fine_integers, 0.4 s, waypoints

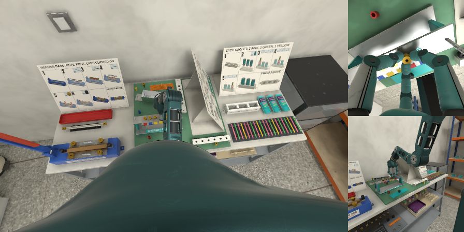R 501 -9 119, -3 -2 -100, -82 -57 4, 12, tips 0 -14 152, 14 8 152, -11 7 152. Base. Head -7 62. Camera 94 -7 874, 47 -6 -88, -12 -99 0
50115,-854,11925,27590,-14326,-297,1233,0,-1378,15174,1431,826,15184,-1134,655,15201,0,0,0,-1214,10818

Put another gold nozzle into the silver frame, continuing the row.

50108,-855,12181,27585,-14325,-290,1553,0,-1608,15208,1541,882,15191,-1249,713,15211,0,0,-1,-1177,10810
